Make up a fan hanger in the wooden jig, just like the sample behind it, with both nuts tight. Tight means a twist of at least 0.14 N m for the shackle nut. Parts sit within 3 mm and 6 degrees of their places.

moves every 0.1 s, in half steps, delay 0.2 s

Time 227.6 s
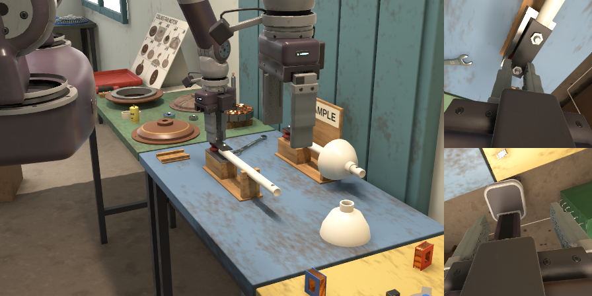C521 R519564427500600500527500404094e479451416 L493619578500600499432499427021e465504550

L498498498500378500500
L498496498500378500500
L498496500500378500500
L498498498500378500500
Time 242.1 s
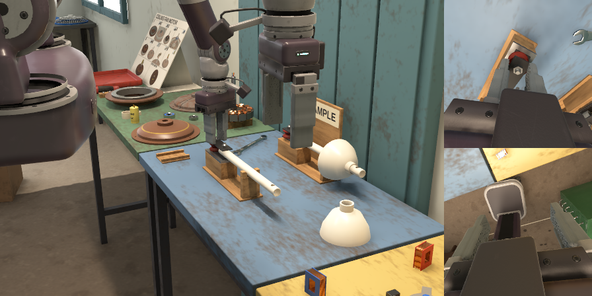C521 R519564427500600500527500404094e479451416 L493619578500600500574500568028e465504549

hold
L498498500500480500500
L498498500500442500500
L498496498500436500500
L498496498500466500500
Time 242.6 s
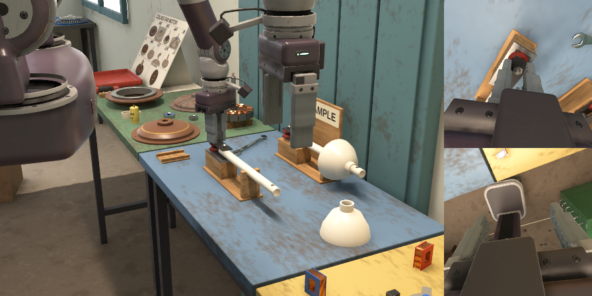C521 R519564427500600500527500404094e479451416 L493619578500600500566500575021e465505549

hold
hold
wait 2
L498498498502500500479
hold
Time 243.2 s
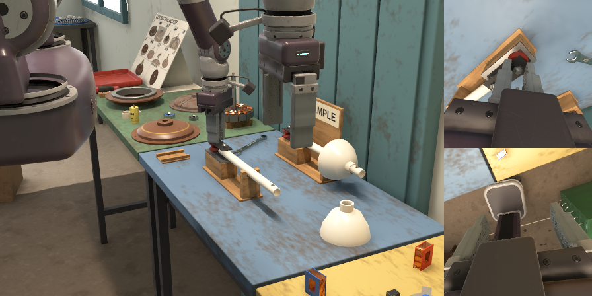C521 R519564427500600500527500404094e479451416 L493619578500600499547501588021e465504550

hold
hold
hold
hold
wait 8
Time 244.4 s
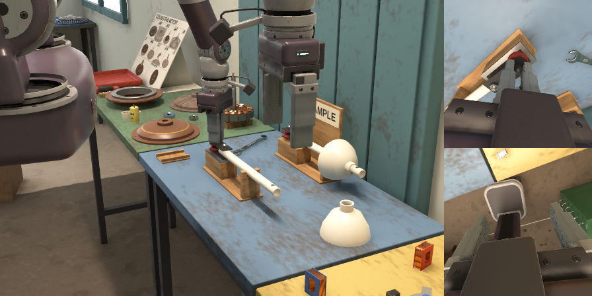C521 R519564427500600500527500404094e479451416 L493619578500600500547500588013e465504549

L498498498500504500500
L498498498500512500500
L498498498500520500500
L498498498500522500500
L498498498500522500500
L497498497498522500500
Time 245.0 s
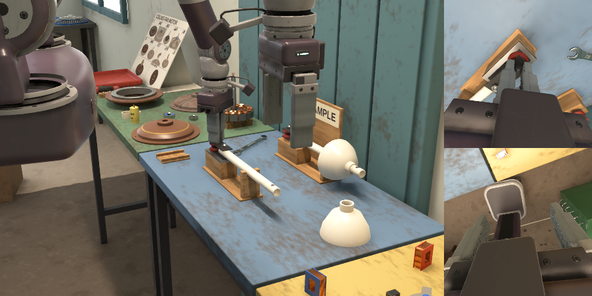C521 R519564427500600500527500404094e479451416 L493619578500600500554500584013e465504549

L497498497498522500500
L498498498500522500500
L498498498500524500500
L498498498500522500500
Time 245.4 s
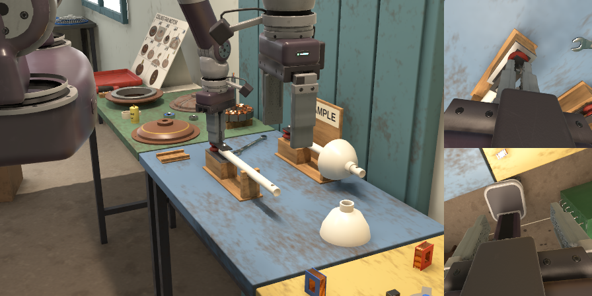C521 R519564427500600500527500404094e479451416 L493619578500600500566500575012e465504549

L498498498500494500500
hold
hold
hold
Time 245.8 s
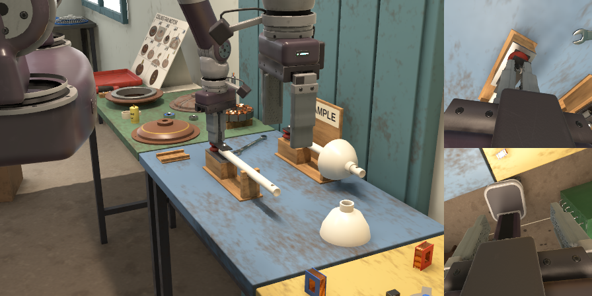C521 R519564427500600500527500404094e479451416 L493619578500600500572500569012e465504549

hold
L498498498500498500514
L498498498500498500509
hold
hold
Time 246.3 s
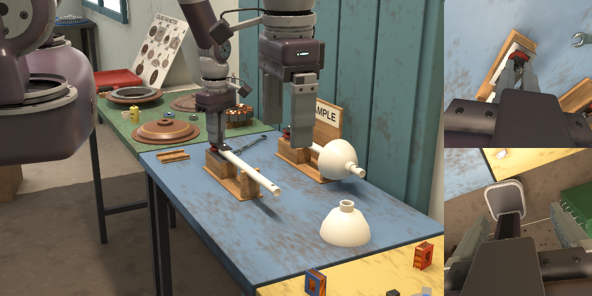C521 R519564427500600500527500404094e479451416 L493619578500600500570501571026e465504549

hold
hold
hold
hold
hold
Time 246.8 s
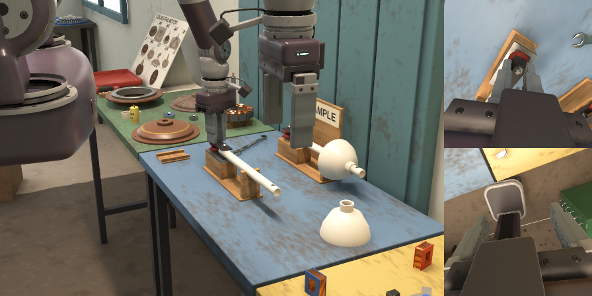C521 R519564427500600500527500404094e479451416 L493619578500600500570501571021e465504549

L498478498
L498456498
L496434499
L492420498
L479416503
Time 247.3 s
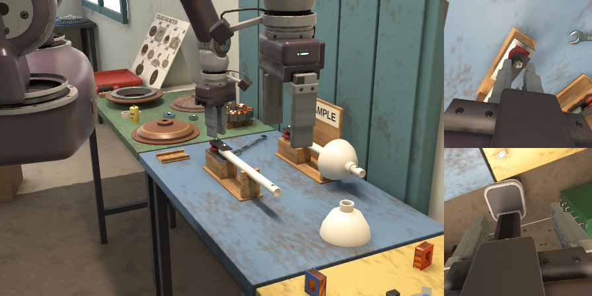C521 R519564427500600500527500404094e479451416 L493614578500600500570500571021e464501549

L463422510
L446432514
L437442517
L444456512
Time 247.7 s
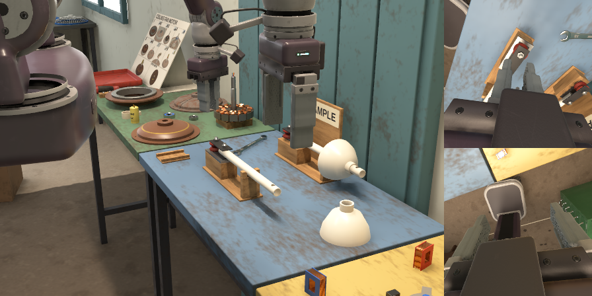C521 R519564427500600500527500404094e479451416 L488597579500600500570500571021e459487547

L459468509
L476482505
hold
hold
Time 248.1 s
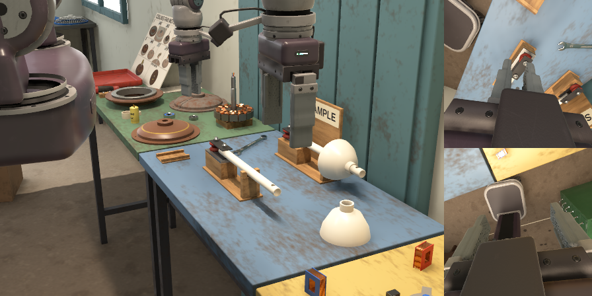C521 R519564427500600500527500404094e479451416 L477589582500600500570500571021e451477547

hold
hold
R509506506501498496500
R539526527503494488500
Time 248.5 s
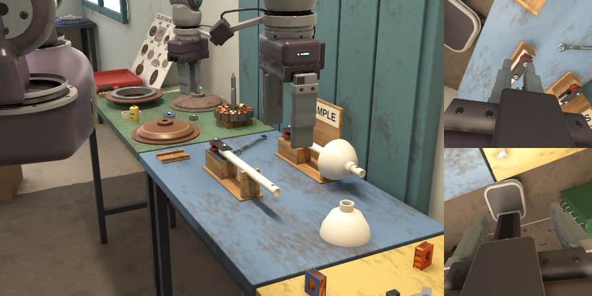C521 R519564427500600500527500404094e479451416 L477589582500600500570500571021e451477547

R575554560507488477500
R604578595512482466500 L500498498
R615598626518478455500
R606608649524476450500
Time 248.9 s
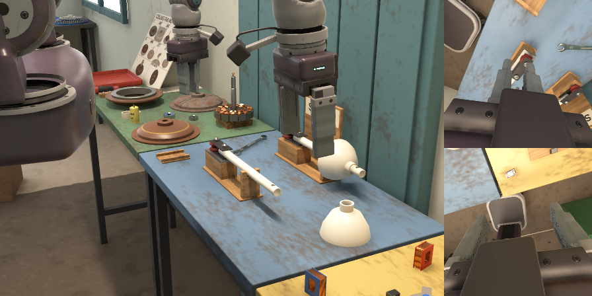C521 R530572436511599503533499405094e485456420 L477589582500600500570500571021e451477547

R582610656526474448500
R551602655528476449500
R522586640528478455500
R503564605524482464500
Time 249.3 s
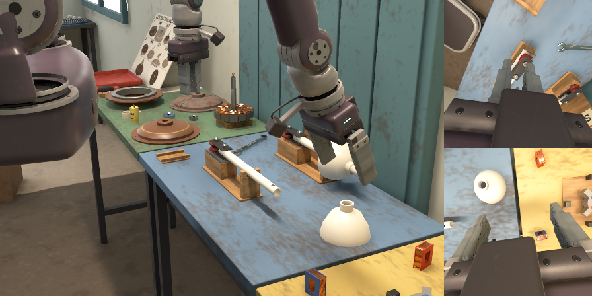C521 R551595467540589522549500413094e498479436 L477589582500600500570500571021e451477547

R493544568518486475500e489578530 Le502500500
R495520534511492486500
R496502509506496493500
hold
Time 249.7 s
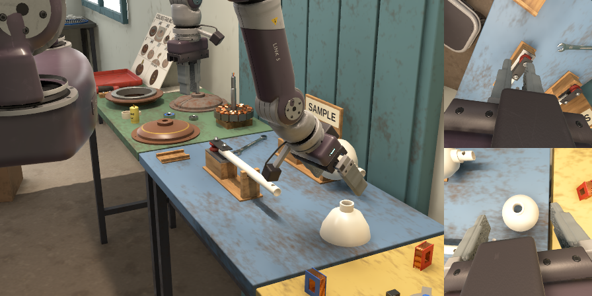C521 R552608487554575538558500418094e498501448 L477589582500600500570500571021e451476547

hold
hold
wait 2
R501498496
hold
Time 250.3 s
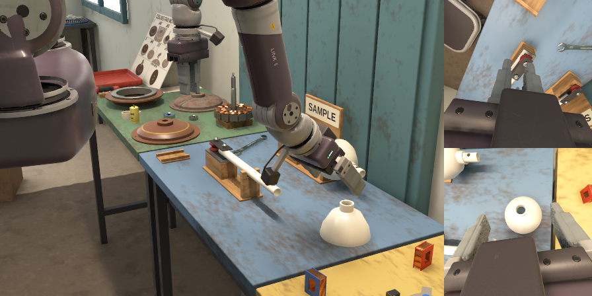C521 R552608488555573540559500419094e498502448 L477589582500600500570501571021e451477547

hold
hold
R500502500500500500460
R503508503500500500460
R509516506500500500460
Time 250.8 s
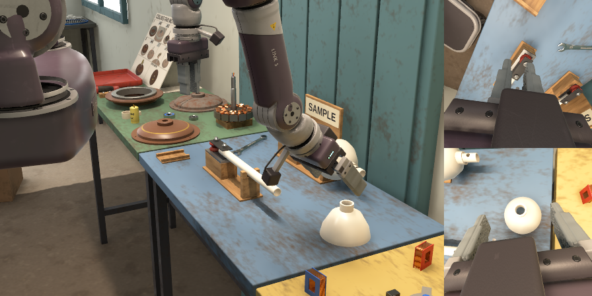C521 R553608488555573540559500419094e498503448 L477589582500600500570501571021e451477547

R513520507500500500486
R515522507
R515522507
R513524507
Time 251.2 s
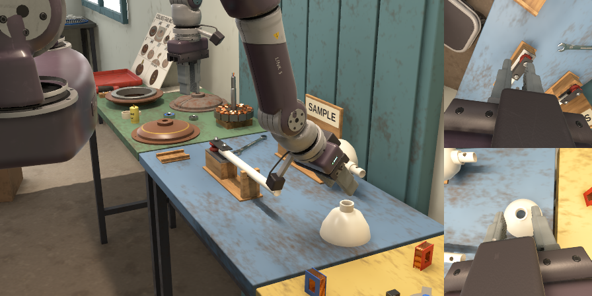C521 R555612490555573540559500419040e499507449 L477589582500600500570501571021e451477547

R509526504
R507526504
R506526501
R504520501
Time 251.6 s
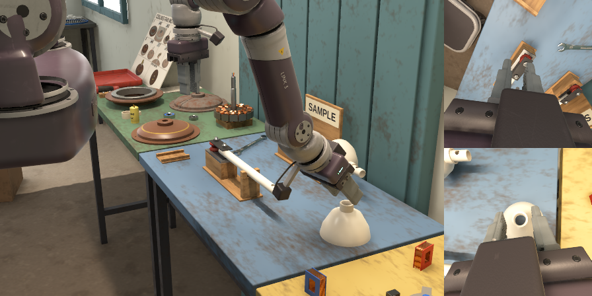C521 R558618492555573540559500419040e500513449 L477589582500600500570500571021e451477547

R502512500
R500504500
hold
hold
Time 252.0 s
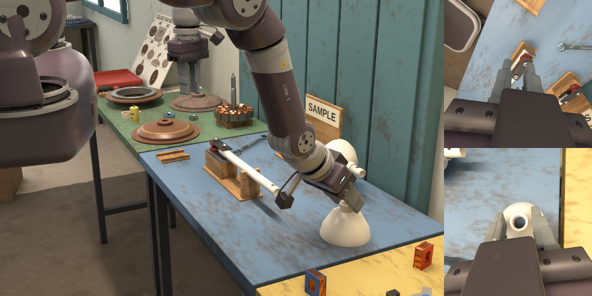C521 R559622492555573540559500419040e500519450 L477589582500600500570501571021e451477547

R497500497500500500460
hold
R498498498
hold
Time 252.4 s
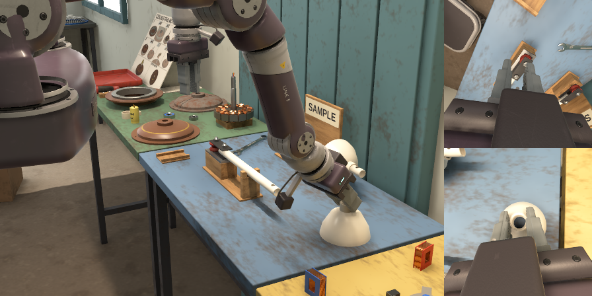C521 R559623492555573540559500419026e500519450 L477589582500600500570501571021e451477547

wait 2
R498496498
R498494498
R498490498
R498486498
R498482498503502503500
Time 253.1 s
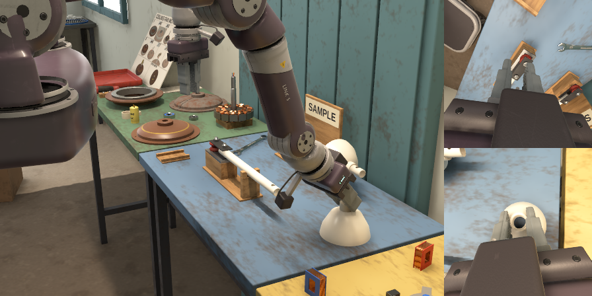C521 R559622492555573540559500419026e500519450 L477589582500600500570501571021e451477547

R498480498506504508500
R497478497511508515500
R497474497516512520500
R493474496521516525500
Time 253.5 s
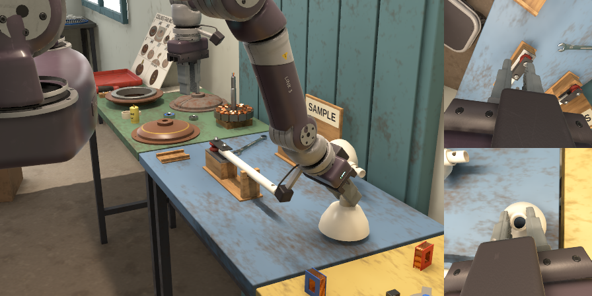C521 R559619492554574541557503418026e500516449 L477589582500600500570501571021e451477547

R491474494523516528500
R485478495521516527500
R479480493523516528500
R475486492523516528500
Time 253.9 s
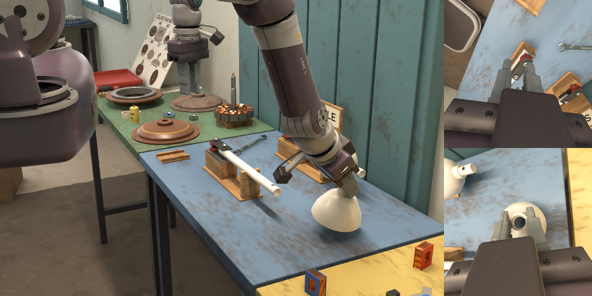C521 R558614492546576546546523414026e502510447 L477589582500600500570501571021e451477547

R473492494523516528500
R471496493523516528500
R471498493523514528500
R471500491523514528500
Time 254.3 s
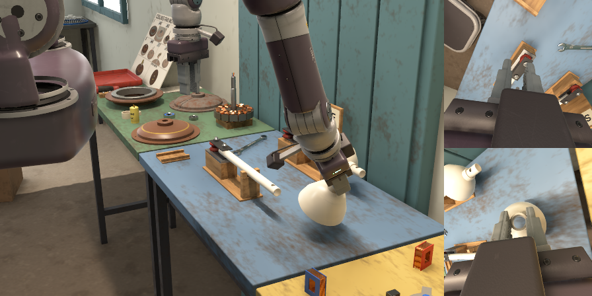C521 R552612491535577554526547416026e505505444 L477589582500600500570501571021e451477547

R473500492523516528500
R471502491523516528500
R471502491523516528500
R471502491523516528500
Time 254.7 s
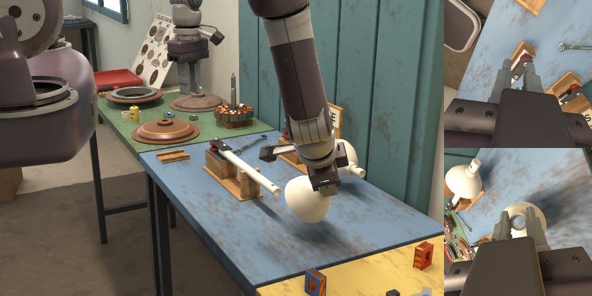C521 R547612490527574562505563423026e507505441 L477589582500600500570501571021e451477547

R473502492523516528500
R473504492523516528500
R473506492523516528500
R475510492521516527500
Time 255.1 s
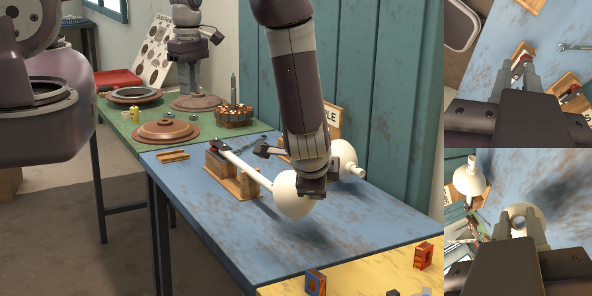C521 R541613488520568571483573434026e509507438 L477589582500600500570501571021e451477547

R479514493521516525500
R483518494523516526500
R485522495523514526500
R489522495521514525500
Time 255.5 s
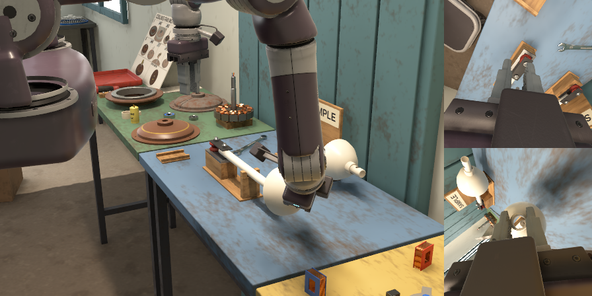C521 R537615488517561577463577447026e510513435 L477589582500600500570501571021e451477547

R493520496519514525500
R497518497518514520500
R497516497513510515500
R498512498508506510500
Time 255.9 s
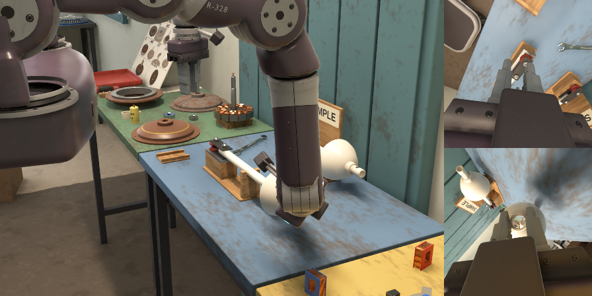C521 R535620487514551585442574466026e512523432 L477589582500600500570501571021e451477547

R498508498
R497508497
R498504498
hold
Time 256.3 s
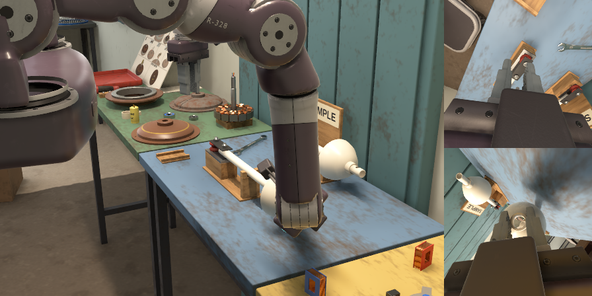C521 R535623487515547587436572472026e512528431 L477589582500600500570501571021e451477547

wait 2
R495500503
R494500507
R494500509
R494498509
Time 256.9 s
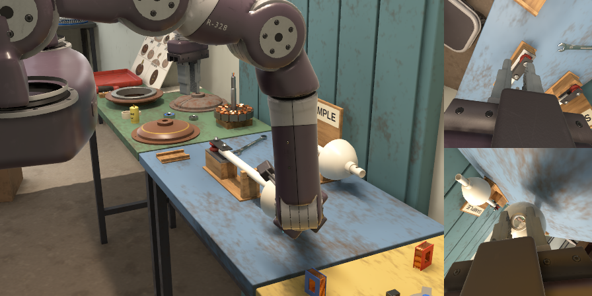C521 R534624488515547587436572472026e511529431 L477589582500600500570501571021e451477547

R494498509
R494498507
R494498507
R494498509
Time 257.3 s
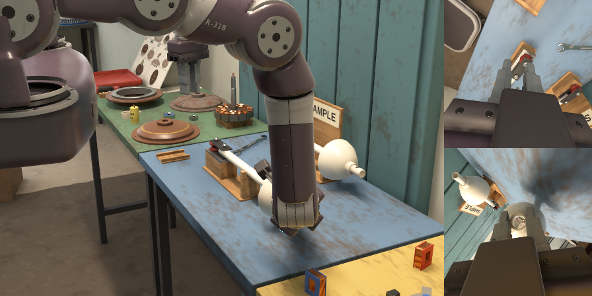C521 R533624490515548587436572472026e510529433 L477589582500600500570501571021e451477547

R494498509
R494498509
R494498507
R496498507
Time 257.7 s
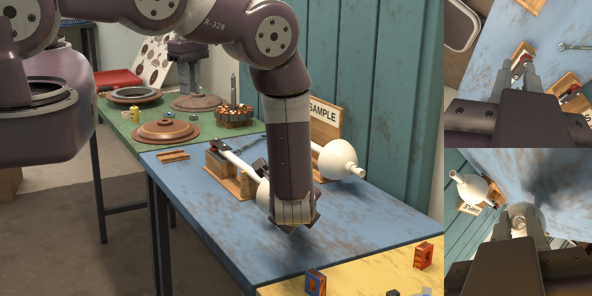C521 R533624492515548587436572472026e510530435 L477589582500600500570501571021e451477547

R494498507
R494496509
R494496509
R494496509
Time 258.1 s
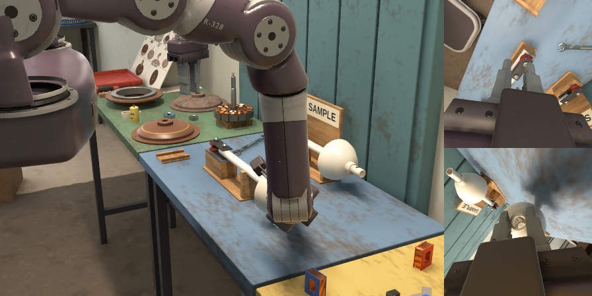C521 R532624494515548587436572472026e509530437 L477589582500600500570501571021e451477547

R494498507
R492498506
R492498508
R493498511
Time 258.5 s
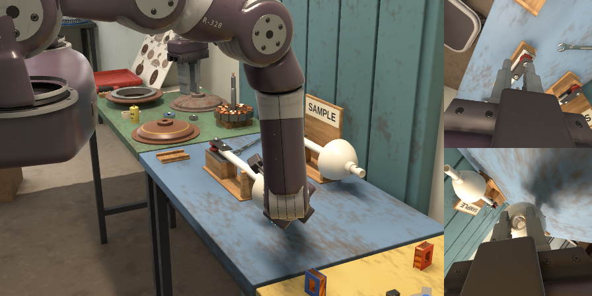C521 R531624497515548587436572472026e508530439 L477589582500600500570501571021e451477547

R493498511
R494498509
R494498507
R494496509
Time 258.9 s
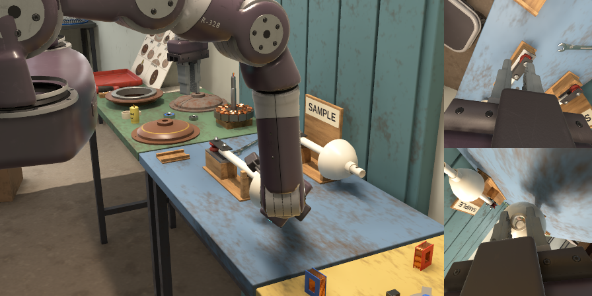C521 R530624499515548587436572472026e507530441 L477589582500600500570501571021e451477547

R494496509
R494498509
R494498507
R496498507
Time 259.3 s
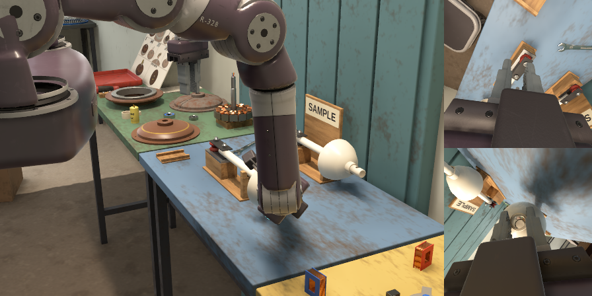C521 R529624501515548587436572472026e506530443 L477589582500600500570501571021e451477547

R495498505
R495498505
R495496503
R498498498
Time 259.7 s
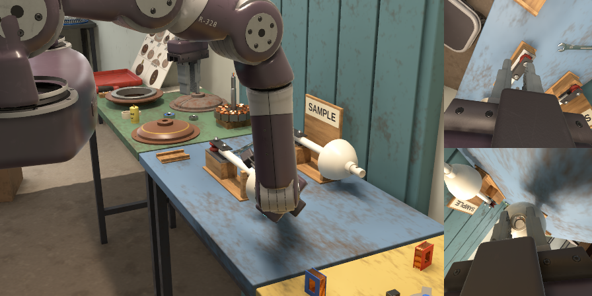C521 R528624503515547587436572472026e505530444 L477589582500600500570501571021e451477547

hold
hold
hold
hold
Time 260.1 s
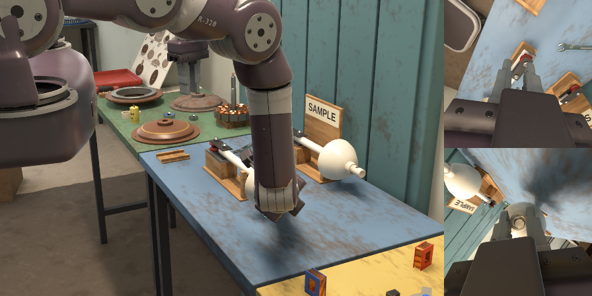C521 R528624503515547587436572472026e505530444 L477589582500600500570501571021e451477547

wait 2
R498496498
R497496497
hold
R496496499
R498496502
R497498503
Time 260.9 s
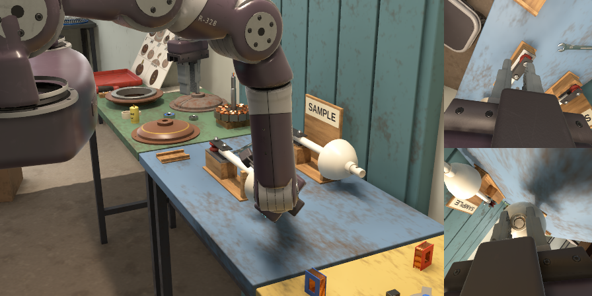C521 R527624503515548587436572472026e505529444 L477589582500600500570501571021e451477547

R497498503
R495498503
R495498503
R495498505
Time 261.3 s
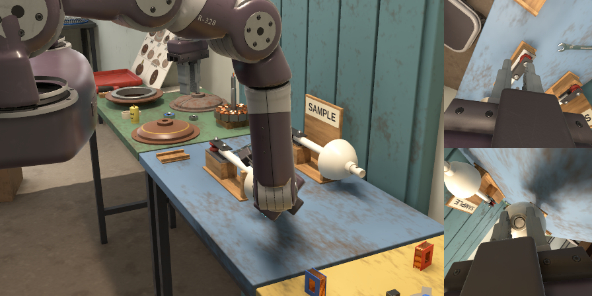C521 R527624504515547587436572472026e505529445 L477589582500600500570501571021e451477547

R494498507
R494498507
R494498507
R494500507
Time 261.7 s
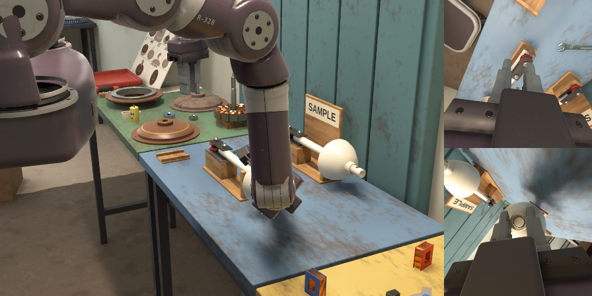C521 R526624506515547587436572472026e504529446 L477589582500600500570501571021e451477547

R494500507
R494500507
R494500509
R494500509
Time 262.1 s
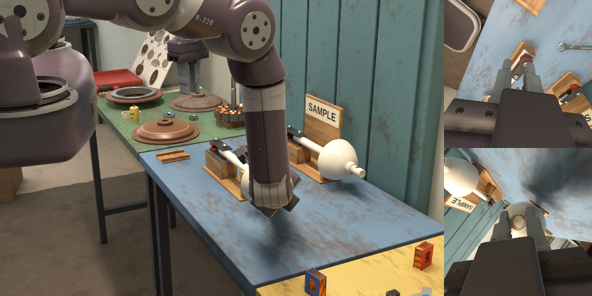C521 R526624508515547587436572472026e503530448 L477589582500600500570501571021e451477547

R492500508
R492500508
R492500508
R492498508
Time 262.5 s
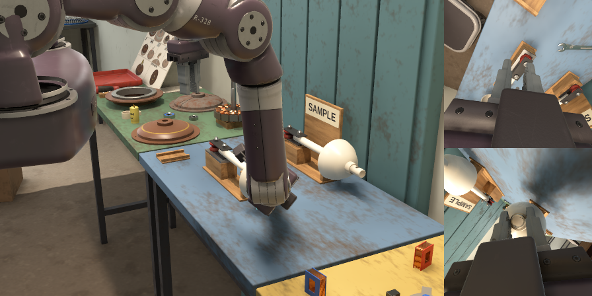C521 R525624510515547587436572472026e502530449 L477589582500600500570501571021e451477547

R492498510
R493498511
R494498507
R495498505
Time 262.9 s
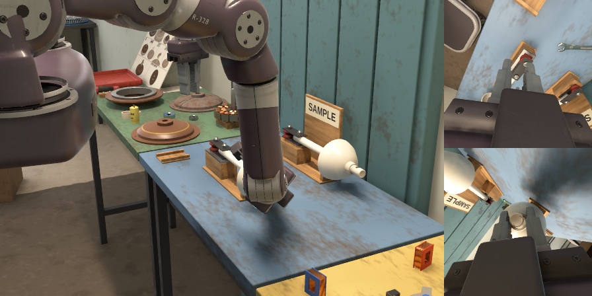C521 R524624512515547587436572472026e501530451 L477589582500600500570501571021e451477547

R495500505
R495500505
hold
hold
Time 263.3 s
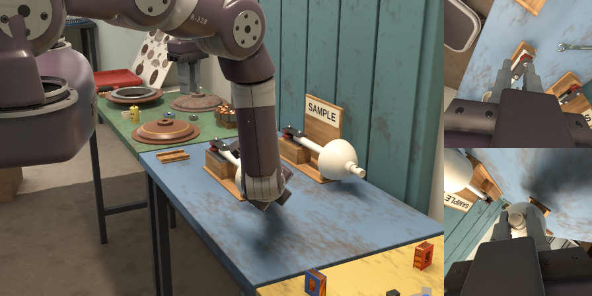C521 R523624514515547587436572472026e500530452 L477589582500600500570501571021e451477547

hold
R498500498500500500519
hold
hold
hold
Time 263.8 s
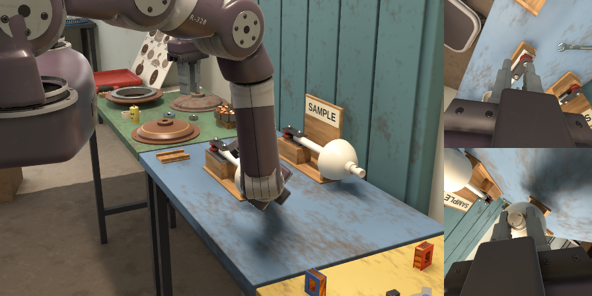C521 R522624515515547587436572472031e499530453 L477589582500600500570501571021e451477547

hold
hold
R498492489
R497488479
R494480464
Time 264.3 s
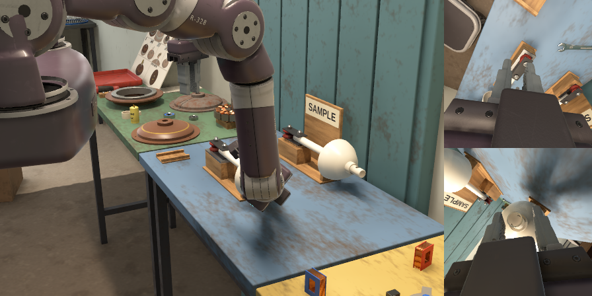C521 R522624515515547587436572472045e499530453 L477589582500600500570501571021e451477547

R492472453
R490466444
R490462442
R487458446
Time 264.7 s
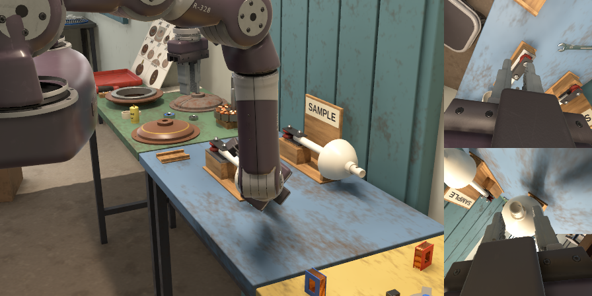C521 R521620507515547587436572472045e502525450 L477589582500600500570501571021e451477547

R484452451
R482446459
R480442463
R480440463
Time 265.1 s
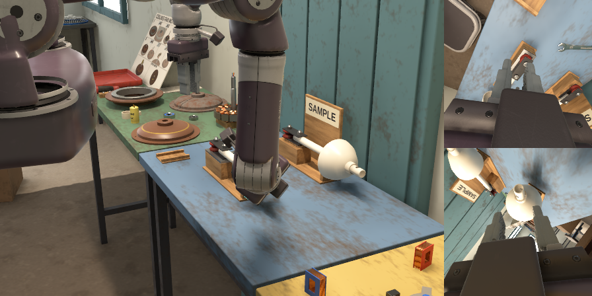C521 R519610496515547587436572472045e505516443 L477589582500600500570501571021e451477547

R480440463
R481446465
R482452469
R487462477
